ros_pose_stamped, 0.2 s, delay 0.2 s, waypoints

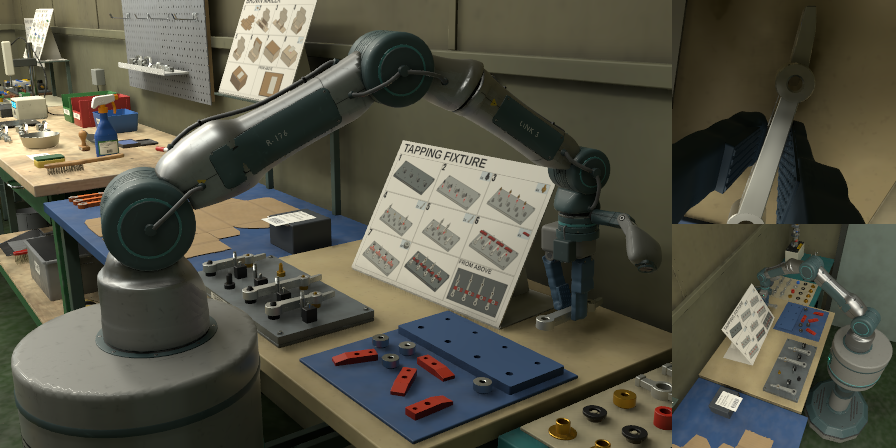R 681 -270 35, 0 -5 -100, -3 -100 5, 14. Base. Camera -405 -975 560, 60 75 -28, 78 -63 -3
pose: {position: {x: 0.6810, y: -0.2702, z: 0.0348}, orientation: {x: 1.000, y: -0.016, z: 0.003, w: 0.026}}
gripper: {position: 0.0142}
base: {forward: 0.0000, left: 0.0000, turn_left: 0.000}

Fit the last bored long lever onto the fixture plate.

pose: {position: {x: 0.6284, y: -0.2647, z: 0.0434}, orientation: {x: 1.000, y: -0.015, z: 0.000, w: 0.026}}
gripper: {position: 0.0000}
base: {forward: 0.0007, left: 0.0005, turn_left: 0.000}
